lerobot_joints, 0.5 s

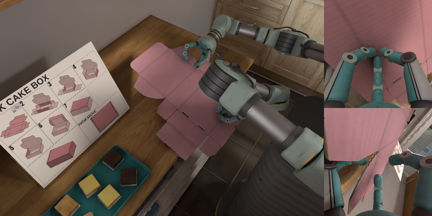R joints 66 29 -56 49 -81 85 72, 656 -124 921, 12 90 -41, 1 41 91, 44, tips 0 -31 132, 26 15 133, -26 15 133. L joints 101 -4 -122 127 -161 108 110, 428 -14 872, 64 7 -77, 76 9 64, 9, tips 0 13 146, 11 -7 147, -11 -7 146. Torso joints 328. Base. Camera 246 633 1686, 37 -50 -78, -80 -61 1
{"right_j1.pos": 65.5, "right_j2.pos": 29.4, "right_j3.pos": -56.0, "right_j4.pos": 49.3, "right_j5.pos": -80.7, "right_j6.pos": 85.4, "right_j7.pos": 72.4, "right_grip.pos": 31, "right_thumb_x.pos": 0.0, "right_thumb_y.pos": -30.5, "right_thumb_z.pos": 132.4, "right_index_x.pos": 26.2, "right_index_y.pos": 15.0, "right_index_z.pos": 132.5, "right_middle_x.pos": -25.8, "right_middle_y.pos": 14.8, "right_middle_z.pos": 132.6, "left_j1.pos": 101.5, "left_j2.pos": -3.7, "left_j3.pos": -121.7, "left_j4.pos": 126.6, "left_j5.pos": -161.4, "left_j6.pos": 107.5, "left_j7.pos": 110.4, "left_grip.pos": 6, "left_thumb_x.pos": 0.0, "left_thumb_y.pos": 12.6, "left_thumb_z.pos": 146.5, "left_index_x.pos": 10.6, "left_index_y.pos": -6.7, "left_index_z.pos": 146.8, "left_middle_x.pos": -10.5, "left_middle_y.pos": -6.9, "left_middle_z.pos": 146.4, "t1.pos": 328.5, "forward.pos": 0.0, "left.pos": 0.0, "turn_left.pos": 0.0}

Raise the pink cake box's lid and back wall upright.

{"right_j1.pos": 64.6, "right_j2.pos": 27.0, "right_j3.pos": -54.6, "right_j4.pos": 49.3, "right_j5.pos": -79.3, "right_j6.pos": 83.3, "right_j7.pos": 72.4, "right_grip.pos": 31, "right_thumb_x.pos": 0.0, "right_thumb_y.pos": -30.5, "right_thumb_z.pos": 132.4, "right_index_x.pos": 26.3, "right_index_y.pos": 14.7, "right_index_z.pos": 133.0, "right_middle_x.pos": -26.1, "right_middle_y.pos": 14.8, "right_middle_z.pos": 132.8, "left_j1.pos": 101.4, "left_j2.pos": -3.7, "left_j3.pos": -121.7, "left_j4.pos": 126.6, "left_j5.pos": -161.4, "left_j6.pos": 107.4, "left_j7.pos": 110.3, "left_grip.pos": 9, "left_thumb_x.pos": 0.0, "left_thumb_y.pos": 12.6, "left_thumb_z.pos": 146.4, "left_index_x.pos": 12.3, "left_index_y.pos": -8.4, "left_index_z.pos": 147.6, "left_middle_x.pos": -11.5, "left_middle_y.pos": -8.6, "left_middle_z.pos": 147.4, "t1.pos": 328.4, "forward.pos": 0.2, "left.pos": 0.0, "turn_left.pos": 0.0}
